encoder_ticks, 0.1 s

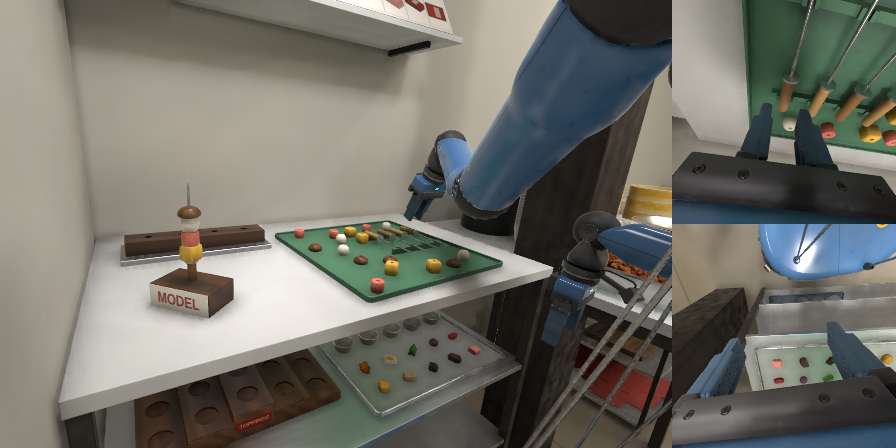R joints 5 -44 141 0 -93 -5, 192 -224 757, 7 0 -100, 0 100 0, 94. L joints -45 48 60 -16 -89 38, 606 -221 914, 42 -4 -91, 8 100 0, 29. Torso joints 599. Camera -2 560 1129, 75 -61 -26, -62 -78 6
2109,1551,3654,2053,986,1986,94,1538,2598,2733,1868,1038,2479,29,599

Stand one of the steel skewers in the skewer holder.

2109,1550,3653,2053,987,1986,94,1540,2591,2707,1868,1070,2486,29,599
